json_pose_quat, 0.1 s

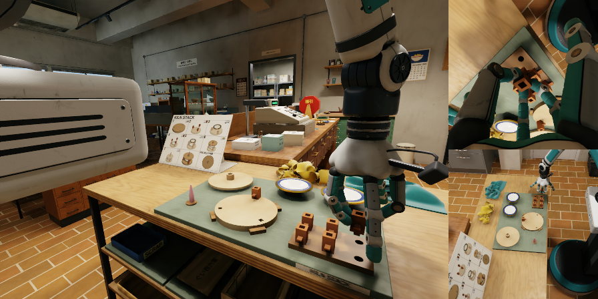R 453 -288 111, 0 0 -100, 10 100 0, 20, tips 0 -18 146, 92 -30 144, 10 15 146, -10 15 146, -99 -32 140. Base. Camera 40 -279 325, 81 54 -22, 55 -84 -4
{"arm": {"position": [0.453, -0.288, 0.111], "rotation": [0.002, 0.048, 0.999, -0.001], "gripper": 0.020, "thumb": [0.000, -0.018, 0.146], "index": [0.092, -0.030, 0.144], "middle": [0.010, 0.015, 0.146], "ring": [-0.010, 0.015, 0.146], "little": [-0.099, -0.032, 0.140]}, "base": [0.000, 0.000, 0.000]}

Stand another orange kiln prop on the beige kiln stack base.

{"arm": {"position": [0.456, -0.272, 0.121], "rotation": [0.000, 0.127, 0.992, 0.001], "gripper": 0.005, "thumb": [0.000, -0.004, 0.138], "index": [0.090, -0.030, 0.145], "middle": [0.003, 0.003, 0.139], "ring": [-0.004, 0.004, 0.140], "little": [-0.100, -0.032, 0.140]}}
